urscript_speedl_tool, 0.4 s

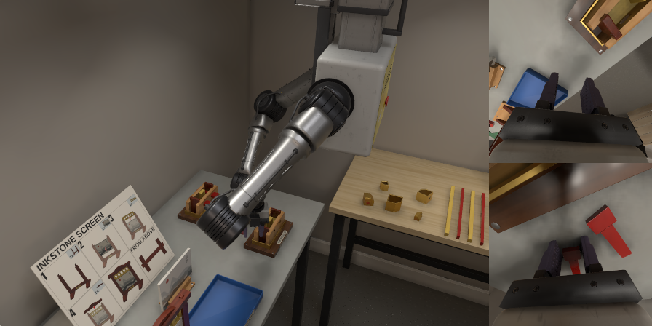R -4 1101 1331, 0 100 0, -59 0 -81, 35. L 30 968 1113, 0 100 0, 100 0 7, 40. Base. Camera 1114, 0 53 85, 100 0 0

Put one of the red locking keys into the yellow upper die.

speedl(in_tool([-0.001, 0.000, -0.005, 0.01, 0.00, 0.00]), a=5) # right
rq_move(254) # right
speedl(in_tool([0.002, -0.002, 0.000, 0.00, 0.00, 0.02]), a=5) # left
rq_move(130) # left
set_base([0.000, 0.000, 0.000])
